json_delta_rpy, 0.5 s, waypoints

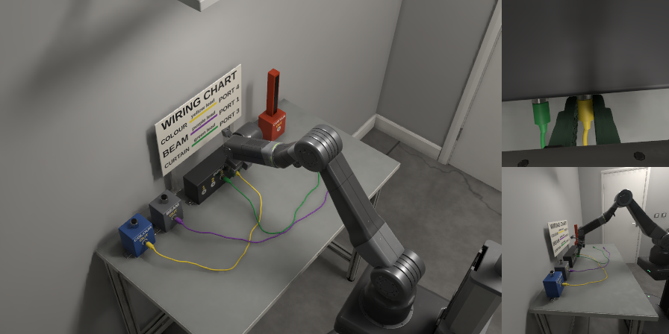R 723 -148 56, 26 -3 -97, -13 -99 0, 15. Camera -45 949 1571, 36 -56 -74, -84 -55 1

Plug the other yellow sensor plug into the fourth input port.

{"arm": {"position": {"x": -0.9, "y": 1.0, "z": 0.2}, "rotation": {"roll": 0.0, "pitch": 0.1, "yaw": 0.0}, "grip": 0.29}}
